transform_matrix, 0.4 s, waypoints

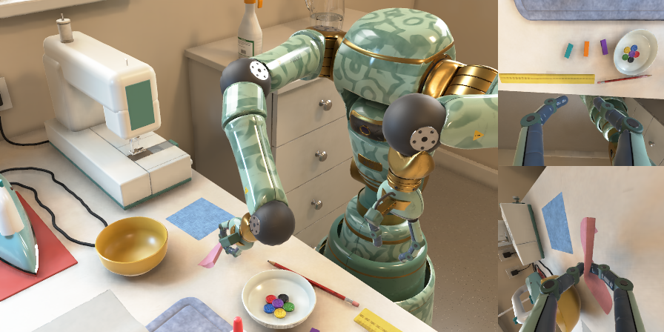R 434 -57 34, -2 -74 -67, 2 67 -74, 0, tips 0 1 96, 0 10 96. L 399 242 191, 0 0 -100, 0 -100 0, 26, tips 0 18 97, 0 -19 97. Camera 837 467 597, -57 -63 -53, -74 67 0
right matrix: -1.000 0.022 -0.021 0.434 0.031 0.671 -0.741 -0.057 -0.003 -0.741 -0.672 0.034; gripper: 0.000; thumb: 0.000 0.001 0.096; index: 0.000 0.010 0.096
left matrix: 1.000 0.000 -0.002 0.399 0.000 -1.000 -0.001 0.242 -0.002 0.001 -1.000 0.191; gripper: 0.026; thumb: 0.000 0.018 0.097; index: 0.000 -0.019 0.097

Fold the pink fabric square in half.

right matrix: -0.999 0.029 -0.014 0.434 0.032 0.832 -0.554 -0.037 -0.005 -0.554 -0.832 0.018; thumb: 0.000 0.010 0.090; index: 0.000 -0.005 0.089
left matrix: 1.000 0.000 -0.001 0.399 0.000 -1.000 0.000 0.242 -0.001 0.000 -1.000 0.191
